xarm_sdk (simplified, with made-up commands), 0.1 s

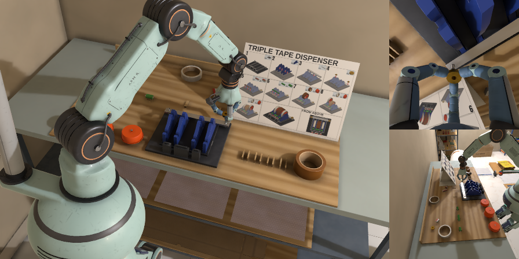R 458 -272 77, 0 0 -100, 89 45 0, 22, tips 0 -20 132, 17 9 132, -16 9 132. Base. Camera -612 -478 1035, 69 21 -69, 32 -95 3
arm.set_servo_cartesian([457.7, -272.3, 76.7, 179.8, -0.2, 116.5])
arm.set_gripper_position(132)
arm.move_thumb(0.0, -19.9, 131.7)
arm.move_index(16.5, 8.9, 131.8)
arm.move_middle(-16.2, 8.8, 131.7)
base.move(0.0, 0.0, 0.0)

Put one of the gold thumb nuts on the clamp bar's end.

arm.set_servo_cartesian([456.0, -273.9, 76.1, 180.0, -0.1, 116.5])
arm.set_gripper_position(45)
arm.move_thumb(0.0, -16.5, 130.0)
arm.move_index(9.8, 6.1, 128.5)
arm.move_middle(-10.0, 6.1, 128.5)
base.move(0.0, -0.1, 0.0)
